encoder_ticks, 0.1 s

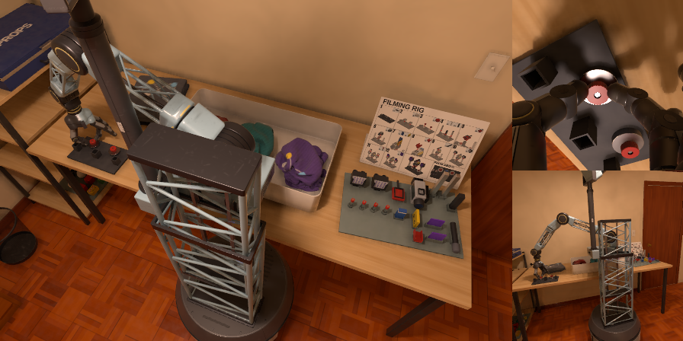R joints -85 61 -8 79 11 41 102, 202 778 48, 0 0 -100, 87 -50 0, 20, tips 0 -23 176, 30 95 176, 0 21 178, -30 98 175. Torso joints 579. Base. Camera -507 -310 1181, 57 22 -79, 36 -93 0
1084,2740,1954,2944,2176,2515,3210,20,0,-23,176,30,95,176,0,21,178,-30,98,175,579,0,0,2048

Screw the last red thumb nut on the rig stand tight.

1084,2741,1954,2942,2176,2517,3210,5,0,-18,174,30,95,176,0,13,175,-30,98,175,579,0,0,2048
